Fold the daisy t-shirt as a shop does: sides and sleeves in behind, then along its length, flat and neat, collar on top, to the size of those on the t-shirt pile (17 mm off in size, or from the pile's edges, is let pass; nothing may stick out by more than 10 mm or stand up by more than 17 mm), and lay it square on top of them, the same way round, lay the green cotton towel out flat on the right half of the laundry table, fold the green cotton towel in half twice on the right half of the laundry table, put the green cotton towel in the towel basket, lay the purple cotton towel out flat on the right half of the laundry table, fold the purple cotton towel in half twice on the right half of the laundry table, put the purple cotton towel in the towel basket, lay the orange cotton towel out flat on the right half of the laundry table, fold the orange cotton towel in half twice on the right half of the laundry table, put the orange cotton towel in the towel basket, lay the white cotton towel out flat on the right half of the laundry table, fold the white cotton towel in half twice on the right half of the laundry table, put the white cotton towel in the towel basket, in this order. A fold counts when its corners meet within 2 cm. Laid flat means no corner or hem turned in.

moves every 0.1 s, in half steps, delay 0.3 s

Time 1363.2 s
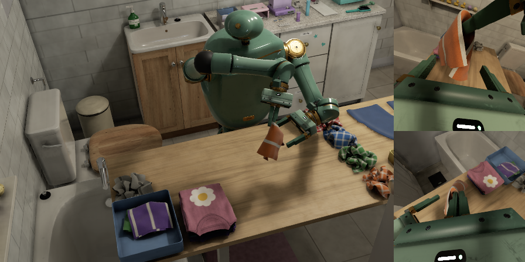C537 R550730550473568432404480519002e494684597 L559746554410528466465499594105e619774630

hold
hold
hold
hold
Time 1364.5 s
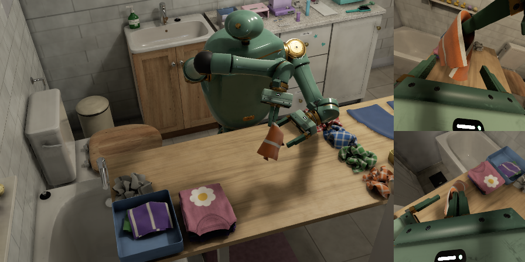C537 R550730550475568431403482518002e493684597 L559746554410528466465499594105e619774630

R499500502506488484500 L498496501502500493500
R499498502506488486500 L498496501502500493500
R501498502504486486500 L500494500
R501498502504486484500 L501494502503500495500
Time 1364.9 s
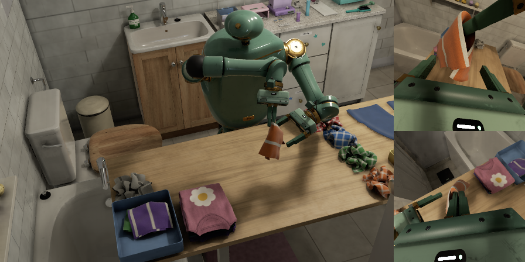C537 R550730550488572432401492509002e486686594 L559745554411533467465499594105e620771629

R501498502504488484500 L501494502502500493500
R499498502504488484500 L500492500502500493500
R501500502504486486500 L500494500502500493500
R500500500504486486500 L500494500502500493500
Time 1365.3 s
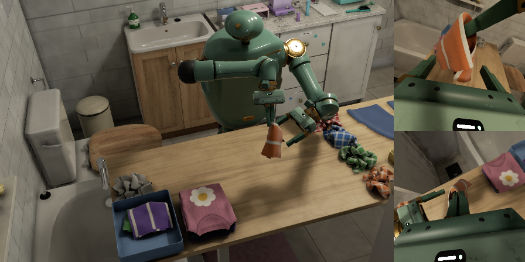C537 R550729550503575434400503499002e478690592 L559745554413537468465499594105e621769628

R500500500504488484500 L502494501502500493500
R499500502506488484500 L501496502503500495500
R501500504506488484500 L498496501503500495500
R501500502504486484500 L498496501502500493500
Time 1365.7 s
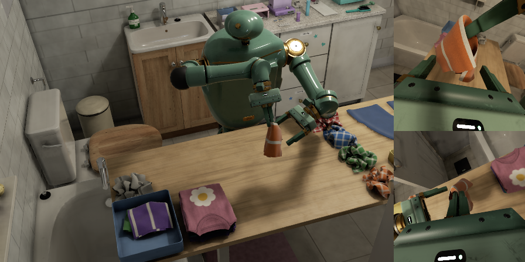C537 R550730550517576437401513490002e470695590 L559743554415542468465499594105e622766626

R500498500504486484500 L500496500502500493500
R498498501504488486500 L500494500502500493500
R498498501504488486500 L498494501
R498498501503490489500 L499496502501500496500
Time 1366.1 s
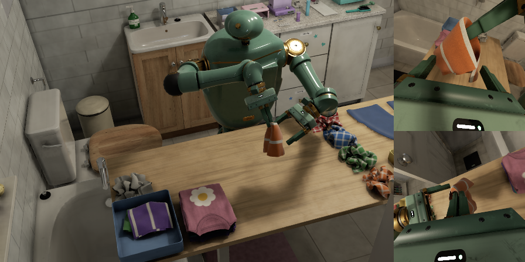C537 R550730550532575442405525481002e463700589 L559743554417546469465499593105e623763625

R499500502504492491500
R501498502
hold
hold
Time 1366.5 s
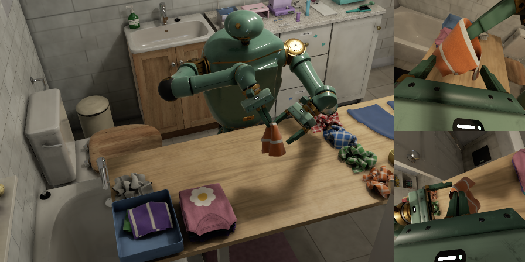C537 R550730550543573447410534474002e457706588 L559742554419550469464499593105e623760624

hold
hold
hold
hold
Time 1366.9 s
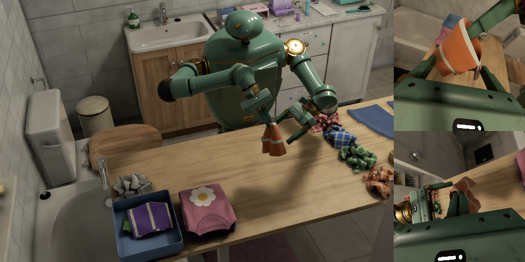C537 R550730550544573448410536474002e456707588 L559742554419550469464499593105e623760623

hold
hold
hold
hold
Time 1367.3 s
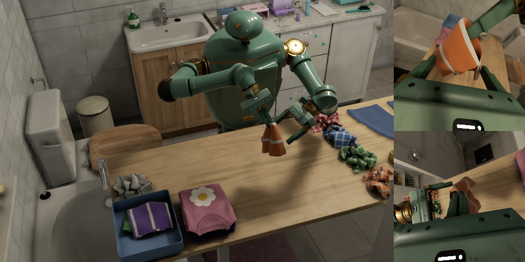C537 R550730550544573448410536474002e456707588 L559742554419550469465499593105e623760623

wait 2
R499498502502500499500
R499498502506500500500
R500498500510500499500
R501500502512500499500
R501500502513500501500
R501498502513498501500
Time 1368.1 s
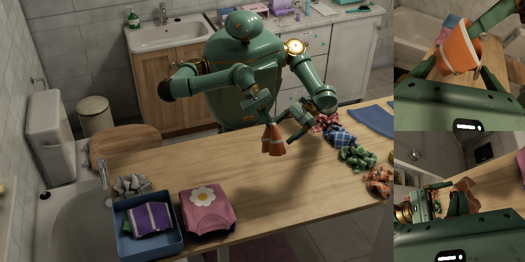C537 R550730550544574450410536475002e456707588 L559742554419550469465499593105e623760623

R501498502514498498500
R498500501514500498500
R498500501513500501500
R500498500513500501500
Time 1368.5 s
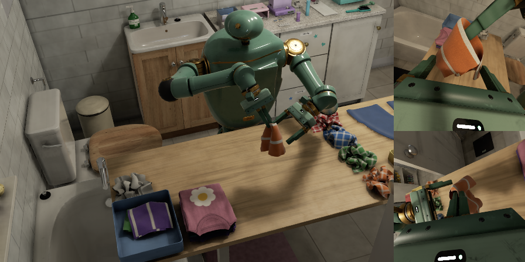C537 R550730550545579457410538478002e458706588 L559742554419550469465499593105e623760623

R501498502512500499500
R501498502512500499500
R501498502515500500500
R501498502513500501500
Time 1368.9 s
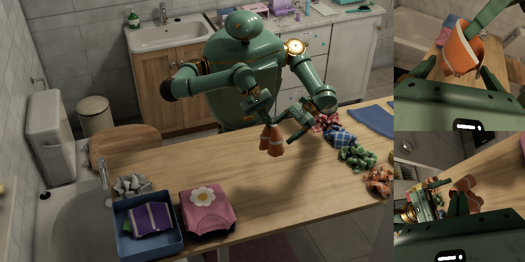C537 R550730550545582466411541481002e459706588 L559742554419550469464499593105e623760623

R500498500510500499500
R498498501506500500500
R498500501504500499500
R501500502
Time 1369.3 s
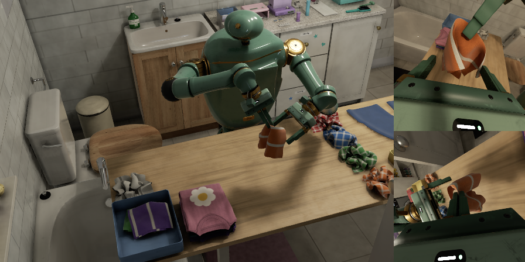C537 R550730550545585474411543486002e461706587 L559742554419550469464499593105e623760623

hold
hold
hold
hold
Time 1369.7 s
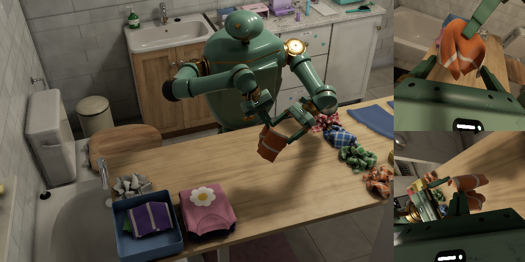C537 R550730550546586477411544487002e461706587 L559742554419550469465499593105e623760623

hold
hold
hold
hold
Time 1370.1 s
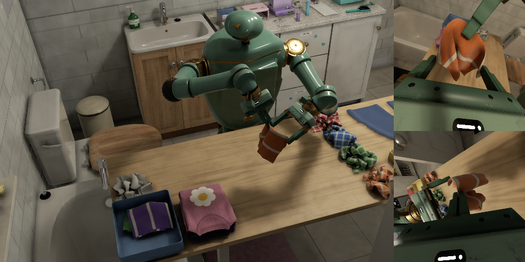C537 R550730550546586477411544487002e461706587 L559742554419550469465499593105e623760623

hold
hold
R499498502501500502500 L498498501501502498500
R498500501 L495498504
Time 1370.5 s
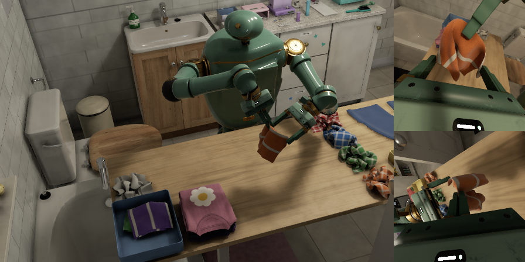C537 R550730550546586477411544487002e461706587 L559742554419550469465499593105e623760623

R500500500501498504500 L491498505499504498500
R501500502504498505500 L491500505499504498500
R501496502504500505500 L491498505501504498500
R501496502502500506500 L491498505502504499500
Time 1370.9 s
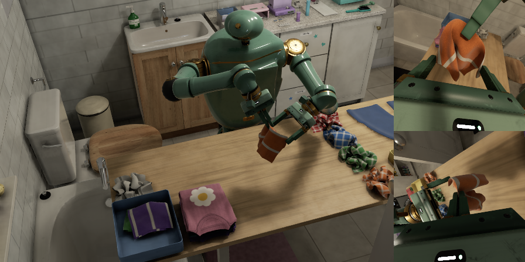C537 R550730550545586477411543487002e461706587 L558742554419551471466499594105e623759623

R501498502501498504500 L492496502500504500500
R501498502 L494496502499502498500
R499498502501500502500
hold
